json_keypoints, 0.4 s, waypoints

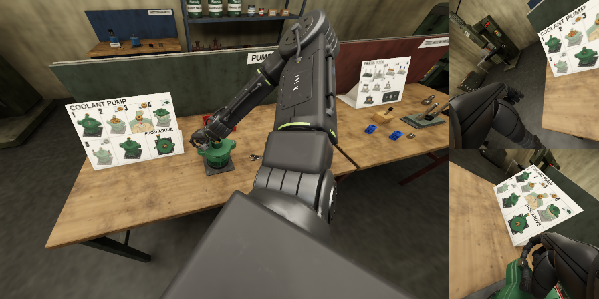R 437 -372 118, 7 -1 -100, 100 -3 7, 4, tips 6 28 90, 19 51 93, 6 37 52, -9 36 47, -18 36 43. L 559 103 305, 0 0 -100, -100 0 0, 81, tips 13 10 103, 18 -89 104, 3 -90 105, -11 -90 102, -24 -88 86. Base. Head -56 48. Camera 98 -66 598, 38 -56 -74, -83 -56 0
{"right": {"points": [429.2, -371.0, 238.0, 425.3, -371.5, 117.4, 449.4, -372.1, 119.1], "thumb": [5.5, 27.6, 90.2], "index": [19.1, 51.4, 92.8], "middle": [5.6, 37.5, 52.4], "ring": [-8.5, 35.8, 47.2], "little": [-18.4, 35.5, 42.9]}, "left": {"points": [559.5, 102.5, 425.0, 508.9, 102.7, 305.1, 609.5, 102.7, 304.9], "thumb": [12.6, 10.3, 103.3], "index": [17.7, -89.1, 104.2], "middle": [3.3, -89.6, 105.2], "ring": [-10.6, -90.1, 102.1], "little": [-23.7, -87.9, 85.7]}, "base": [0.0, 0.0, 0.000], "head": [-0.970, 0.830]}

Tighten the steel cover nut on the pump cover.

{"right": {"points": [428.8, -374.0, 237.9, 421.5, -376.3, 117.0, 453.2, -367.3, 119.5], "thumb": [3.3, 19.5, 90.0], "index": [16.5, 57.6, 91.6], "middle": [5.6, 37.5, 54.4], "ring": [-8.5, 34.9, 48.3], "little": [-18.4, 34.5, 43.9]}, "left": {"points": [558.8, 101.8, 425.0, 508.3, 101.8, 305.0, 608.9, 101.9, 304.9]}, "base": [-0.1, 0.1, 0.000], "head": [-0.969, 0.830]}
